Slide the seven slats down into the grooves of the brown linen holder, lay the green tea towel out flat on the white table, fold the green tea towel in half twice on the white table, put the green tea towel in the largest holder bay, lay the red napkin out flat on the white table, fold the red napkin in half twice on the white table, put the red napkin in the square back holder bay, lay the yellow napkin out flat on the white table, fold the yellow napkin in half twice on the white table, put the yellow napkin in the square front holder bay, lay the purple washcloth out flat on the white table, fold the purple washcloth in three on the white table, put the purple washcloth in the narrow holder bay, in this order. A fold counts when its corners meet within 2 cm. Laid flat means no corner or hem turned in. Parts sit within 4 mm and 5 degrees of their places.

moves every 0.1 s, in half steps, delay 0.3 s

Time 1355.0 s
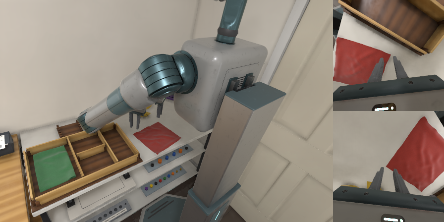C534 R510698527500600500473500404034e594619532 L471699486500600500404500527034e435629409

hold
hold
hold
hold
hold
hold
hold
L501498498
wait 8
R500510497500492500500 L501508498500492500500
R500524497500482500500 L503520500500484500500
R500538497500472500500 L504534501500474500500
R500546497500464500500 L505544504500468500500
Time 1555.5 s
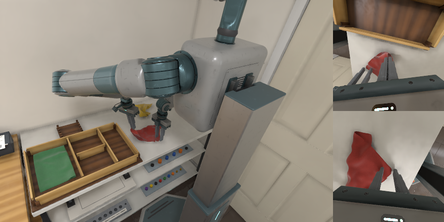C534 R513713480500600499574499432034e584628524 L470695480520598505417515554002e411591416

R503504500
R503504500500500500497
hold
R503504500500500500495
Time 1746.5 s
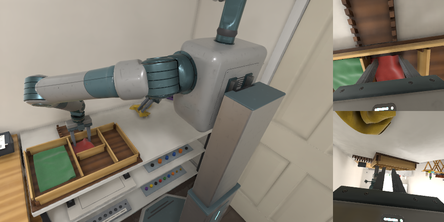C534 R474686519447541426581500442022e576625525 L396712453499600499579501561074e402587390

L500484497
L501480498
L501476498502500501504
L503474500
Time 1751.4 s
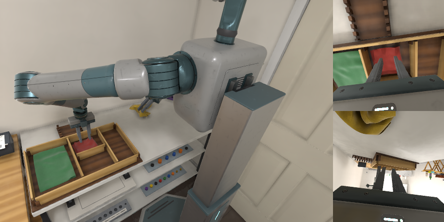C534 R474687519447541426581500442022e576625525 L402702451500600500579500561040e400581384

hold
hold
hold
L504504508499500504497e503502525
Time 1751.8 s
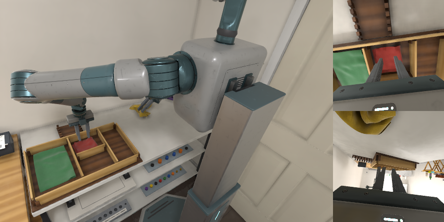C534 R474687519447541426581500442022e576625525 L401699450500600500579499561040e399579383

L507514520497500508492
L512524534494500511500
L516530542492500511500
L513530535493500510500
L511526526495500506500
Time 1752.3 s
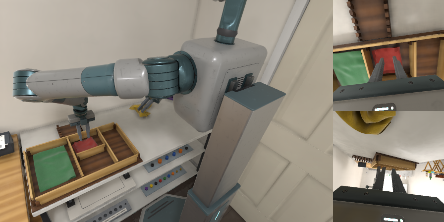C534 R474686519447541426581500442022e576625525 L401701452498600499579502561032e399579385

L504520511
L503516502500500503503
L500512500
L503512500500500500495
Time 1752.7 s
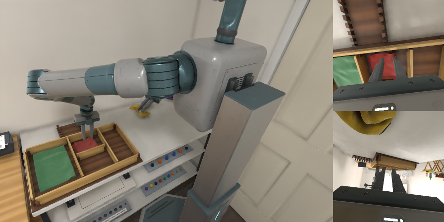C534 R474687519447541426581500442022e576625525 L403706458493600495579508561032e402583395

L503512500
L504514501501500498500
L501512498
L500510497503500500506
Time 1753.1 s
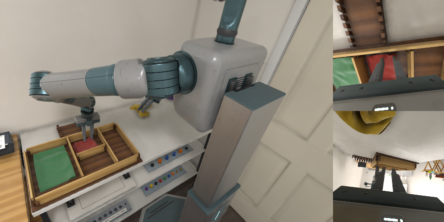C534 R474686519447541426581500442022e576625525 L403708458493600495579509561030e403585397

L498506496501500498500
L498502496502500497505
L498500496502500497500
L496500495502500497506
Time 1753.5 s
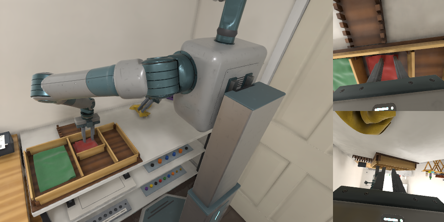C534 R474686519447541426581500442022e576625525 L403711458494600496579507561036e404587397

L496498495502500497500
L496498495502500497505
L495498494
L495498494501500498505
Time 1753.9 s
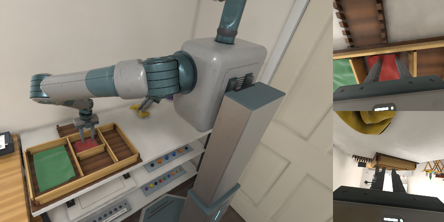C534 R474687519447541426581500442022e576625525 L402711458496600497579505561047e403588396

L495498494
L496498495501500498505
L496498495
L496498495503500500505
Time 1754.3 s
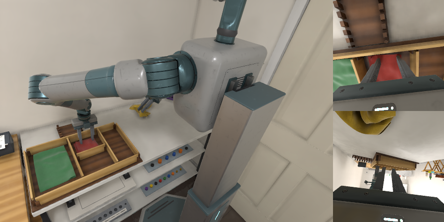C534 R474686519447541426581500442022e576625525 L401711457497600498579503561057e403587394

L495498494
L496498495500500500506
L496498495
L496498495500500500505
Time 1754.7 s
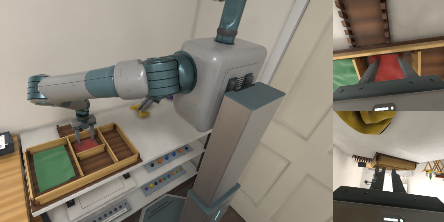C534 R474686519447541426581500442022e576625525 L400711456498600499579502561067e403587393

L496498495
L495498494500500500505
L495498494
L495498494500500500505
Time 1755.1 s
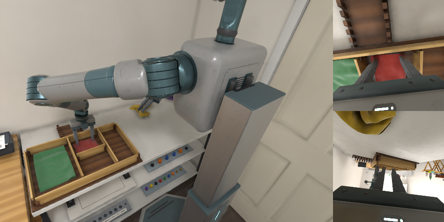C534 R474687519447541426581500442022e576625525 L399711456498600499579502561078e403587392

L496498495
L496498495500500500505
L496496495
L496494495
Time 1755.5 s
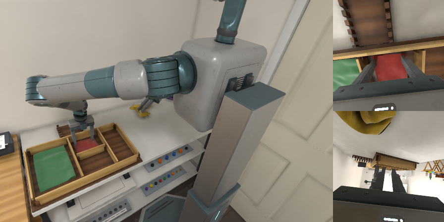C534 R474686519447541426581500442022e576625525 L398711455498600499579502561088e403587391

L496490495
L498486496
L501484498
L504482498
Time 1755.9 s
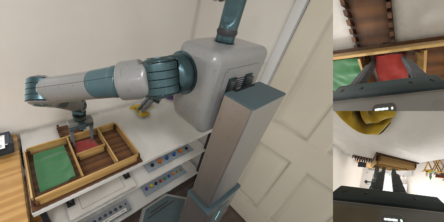C534 R474687519447541426581500442022e576625525 L397711454499600499579502561093e402587391

L504480498
L503478500500500500503e496486502
L504478498e496484502
L505476496500500500484
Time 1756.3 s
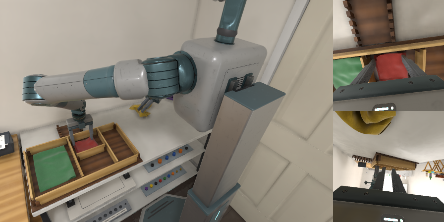C534 R474686519447541426581500442022e576625525 L397709454498600499579502561093e402586390

L510474493501500498500
L514470488501500498477
L521468486
L522468484501500498494
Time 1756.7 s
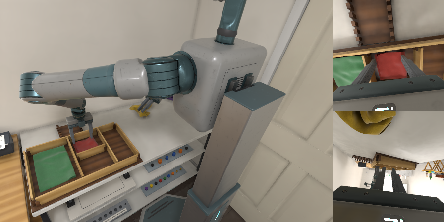C534 R474687519447541426581500442022e576625525 L397705453498600499579502561080e401583389

L520474487501500498500
L513480490
L509488494
hold
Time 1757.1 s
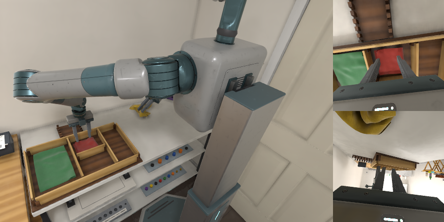C534 R474686519447541426581500442022e576625525 L400701451499600500579500561060e400580385

hold
hold
L501498498500494500503
L501498498500488500496
L498498499500478500500
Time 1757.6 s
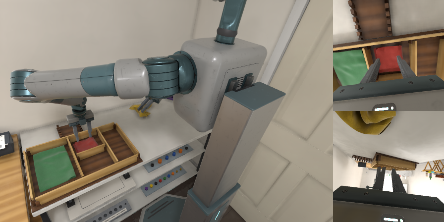C534 R474687519447541426581500442022e576625525 L401699450500600501579500561060e399579383

L497500498500470500496
L494500498500464500500
L495502496500460500496
L495502496500458500500
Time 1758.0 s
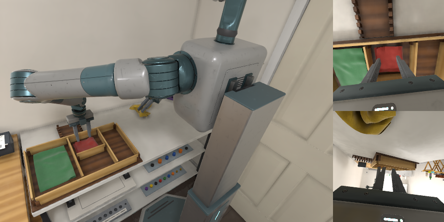C534 R474686519447541426581500442022e576625525 L400699450500600501574500567052e399579383

L497502498500458500497
L496502499502458501500e502504507
L496500499502458501496
L496500499500458500500
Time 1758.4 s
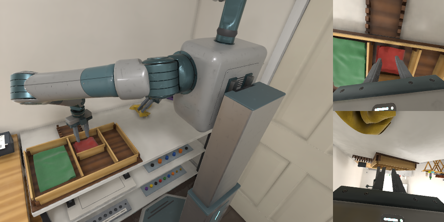C534 R474687519447541426581500442022e576625525 L399700450500600500556500583045e399580382

L494502498500458500497
L494502498500458500500
L494502498500458500496
L496500499500458500500
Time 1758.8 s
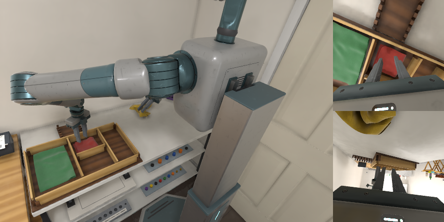C534 R474686519447541426581500442022e576625525 L398700450500600501534499594038e399581382

L496500499500456500496
L496500499500456500500
L494502498500456500497
L494502498500458500500
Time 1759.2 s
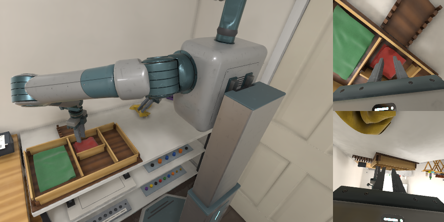C534 R474687519447541426581500442022e576625525 L397701450500600501513499599034e400582381

L497502498500458500496e501504508
L497500498500458500500
L496500499500458500496
L496500499500458500500
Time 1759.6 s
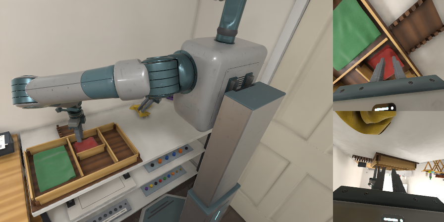C534 R474687519447541426581500442022e576625525 L395702450500600501485499599023e400583381

L494502498500458500497
L495502496500460500500
L495500496500462500500
L498500499500468500500
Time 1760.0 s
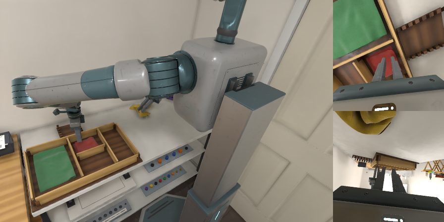C534 R474687519447541426581500442022e576625525 L394702449500600501461500592016e400583381

L498498499499476502500
hold
L500498500500494500503
L503498500
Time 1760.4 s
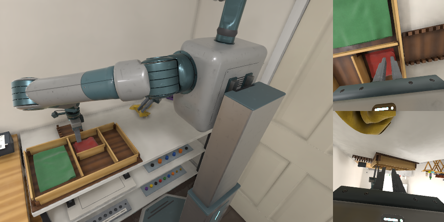C534 R474686519447541426581500442022e576625525 L393703449500600501442500582016e400584380

L503498500500500500496
hold
hold
hold
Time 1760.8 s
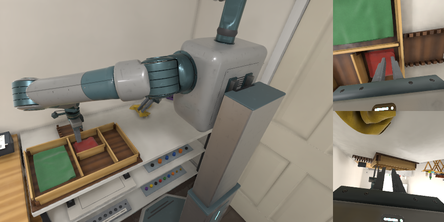C534 R474687519447541426581500442022e576625525 L393703449500600500439500579016e401585380

hold
L501500498
L500504500502500501497
L496510502502500501507
L493516502502500501508
L492518501
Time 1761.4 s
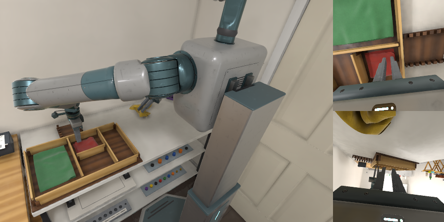C534 R474686519447541426581500442022e576625525 L393703449500600500439500579015e401585380

L494520501
L496516499
L498516499
L501514498
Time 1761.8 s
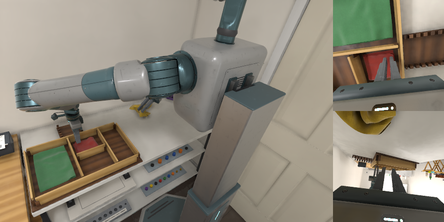C534 R474687519447541426581500442022e576625525 L391706449500600501439499579011e401587381

L503512500
L503510500
L501510498
L500508497
